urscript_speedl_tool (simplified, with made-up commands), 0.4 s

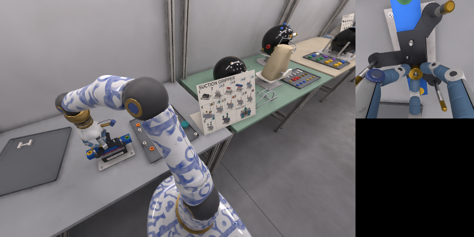R -359 539 336, 0 100 0, -13 0 -99, 19, tips 0 -17 146, 17 9 146, -14 9 146. Base. Head -30 47. Camera 657, 0 73 68, 100 0 0

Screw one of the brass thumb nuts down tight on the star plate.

speedl(in_tool([-0.002, 0.001, -0.001, 0.00, 0.00, 1.62]), a=5)
rq_move(249)
set_thumb([0.000, -0.009, 0.003])
set_index([0.013, 0.006, 0.006])
set_middle([-0.013, 0.007, 0.007])
set_base([0.000, 0.000, 0.000])
set_head([0.00, 0.00])
